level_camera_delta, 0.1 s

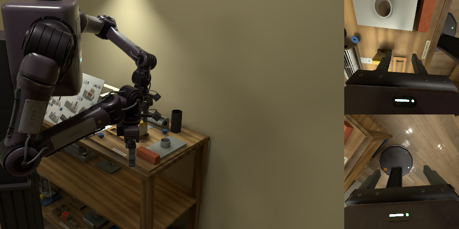R -110 589 959, 0 100 0, 21 0 -98, 110. L -107 643 1327, -1 100 0, -63 0 -78, 52. Base. Camera 776, 2 41 91, 100 -6 0

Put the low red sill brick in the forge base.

R500500500500500500500 L513514448500500500500 B500500500
